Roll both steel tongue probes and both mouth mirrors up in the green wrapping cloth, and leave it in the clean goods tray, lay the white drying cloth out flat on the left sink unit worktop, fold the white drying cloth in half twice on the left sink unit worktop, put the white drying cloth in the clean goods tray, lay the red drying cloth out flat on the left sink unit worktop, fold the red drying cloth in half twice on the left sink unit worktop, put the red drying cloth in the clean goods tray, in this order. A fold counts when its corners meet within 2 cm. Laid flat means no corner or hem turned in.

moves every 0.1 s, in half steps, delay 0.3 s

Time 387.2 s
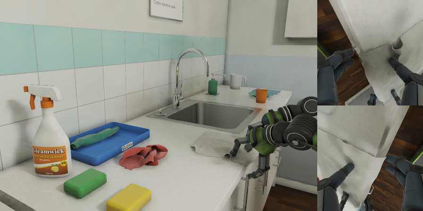C514 R599594485454588508587547484067t500457645i512541647m488541646e721555448 L573595445474588539451453573073t500548646i512458646m488458646e658555351

R499498502495500473500t500501500i500499500m500499500 L497500500477500484500t500499500i500505500m500505500
R502498501t500507500i500495500m500495500 L500502497t500490500i500506500m500506500
R507502501499500492500t500514498i500489498m500490499 L505504491t500481499i500511499m500510499
R511502499501500498500t500523496i500483497m500483498 L506508489t500471496i500518497m500517497
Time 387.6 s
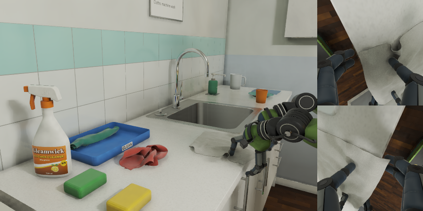C514 R598593485463593507591538484062t500460645i512538647m488538646e715555450 L572594446479593530449463577067t500547645i512463646m488463646e654555356

R512504497502500501500t500528493i500481496m500481496 L510510487498500499500t500470494i500520496m500518496
R514504496t500525493i500483496m500483496 L510512487t500473494i500521495m500516496
R510506497500500500500t500518495i500485496m500488497 L507514491498500499500t500482497i500518496m500509499
Rt500508500i500490499m500495500 L502514494t500491500i500512498m500502501
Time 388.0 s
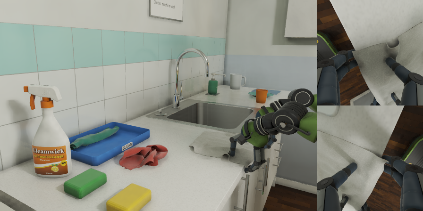C514 R599592485466594506592535484040t500470643i512528645m488527645e715555450 L572593445481594527448467578046t500535644i512468646m488475645e654555356

Rt500501502i500495500m500501502 Lt500496501i500508499m500498502
Rt500499503i500496501m500504503 Lt500498502i500506500m500496502
Rt500497503i500497500 Lt500500502i500505500m500496502
Rt500497503i500498500m500503502 Lt500501502i500504500m500496502
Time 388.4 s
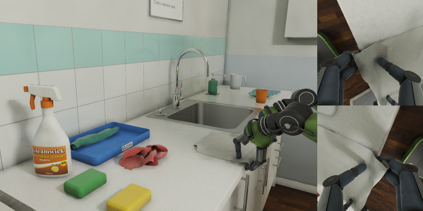C514 R600592485465593506592536484015t500485640i512520645m488513642e716555450 L574592444480594529448465578026t500523642i512476645m488485643e655555355

Rt500496503i500499500m500503501 Lt500502502i500503500m500497502
R498512503 Li500502500m500497501
Ri500500501m500502501
Rt500496502
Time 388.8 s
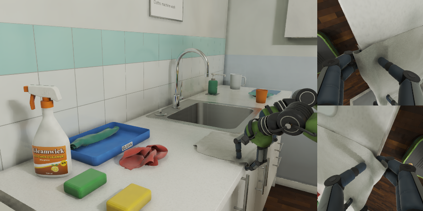C514 R600591485464593506592536484019t500483643i512520646m488518646e717555450 L574592444480594529448465578030t500526643i512476647m488480646e655555355

R499508502500500503500 L500512497500500500500t500497501i500505499m500502500
R504498498502500517500t500496502i500501500m500501500 L506496492512498507500t500491499i500509498m500507498
R509486495503500522500i500499500m500499500 L511482489518498512500t500483495i500515495m500513496
R515476494504502518500t500505498i500494498m500494498 L514472486t500477491i500520493m500516494
R515472494t500512496i500489497m500490497 L511470489t500480492i500519493m500515495
R511480496t500514495i500488496m500489496 L506478492t500491498i500515496m500508498
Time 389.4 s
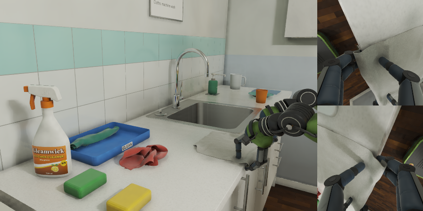C514 R600591485460592507590540484024t500479645i512521647m488520646e720555448 L574592443478592532449461576027t500524644i512478647m488482646e658555352

R501498498500500500500m500492498 L501498498500500500500t500500503i500509498m500502501
Rt500506498i500494498m500494498 Lt500500502i500504500m500503500
Rt500504499i500496499m500496499 Lt500498500i500505499m500505499
Rt500503500i500496500m500496500 Lt500495499i500507498m500507498
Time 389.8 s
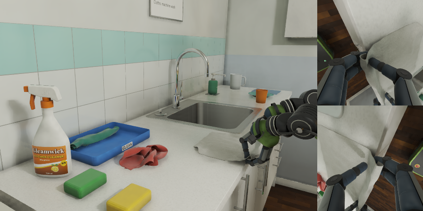C514 R602588484455589508587546484003t500490641i512510644m488510643e723555447 L576588442475590537450456574000t500506638i512494642m488494642e661554349

Rt500503500 Lm500507498
hold
R503500500t500500501i500498500m500499500 L503500500t500500501i500502500m500503500
Rt500504499i500495499m500496499 Lt500501502i500501501m500501500
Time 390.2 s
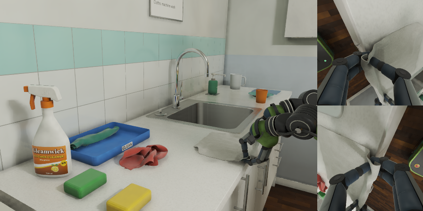C514 R601589484455589508588545484000t500493641i512507643m488507643e723555448 L575589442476590536449456574000t500506640i512495643m488495643e661554349

Rt500512495i500489496m500490496 Lt500499501i500503500m500503500
Rt500514493i500487495m500488495 Lt500498500i500504499m500504499
Rt500514492i500487494m500488494 Lt500496499m500505499
Rt500514492 Li500505498m500505498
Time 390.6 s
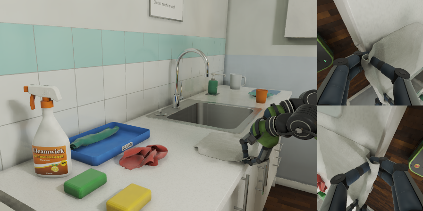C514 R602589484455589508588545484000t500494641i512506644m488506644e723555448 L576589442476590536449456574000t500507642i512495645m488495645e661554349

Rm500488494 Lm500505498
Rm500488495 Lt500495498m500506498
Li500505498
hold
Li500505498
Rm500488494
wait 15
R501492498501498498500 L501492498499502502500
R501486498502496497500 L501486498496504502500
R501476498505492494500 L500476500495506503500
R500468500507490491500 L500468500492508504500
